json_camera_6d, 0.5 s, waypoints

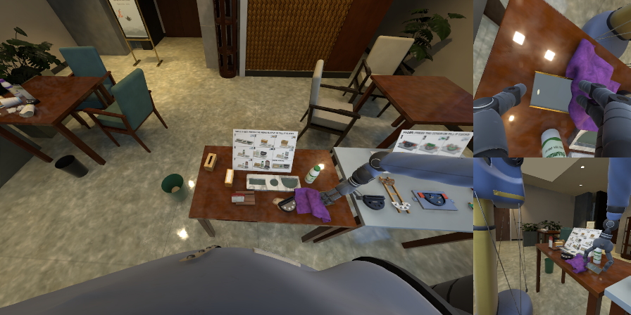R 580 248 962, -18 65 74, -91 17 -37, 97, tips 0 -61 177, 15 59 178, -15 58 179. Base. Camera 1742, -1 -60 -80
{"arm": {"position": [0.580, 0.248, 0.962], "rotation": [0.363, 0.744, -0.561, -0.913, 0.165, -0.373], "gripper": 0.097, "thumb": [0.000, -0.061, 0.177], "index": [0.015, 0.059, 0.178], "middle": [-0.015, 0.058, 0.179]}, "base": [0.000, 0.000, 0.000]}

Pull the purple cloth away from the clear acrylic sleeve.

{"arm": {"position": [0.580, 0.281, 0.948], "rotation": [0.578, 0.649, -0.495, -0.805, 0.354, -0.475], "gripper": 0.110, "thumb": [0.000, -0.067, 0.177], "index": [0.015, 0.066, 0.178], "middle": [-0.015, 0.066, 0.178]}, "base": [0.000, 0.000, 0.000]}
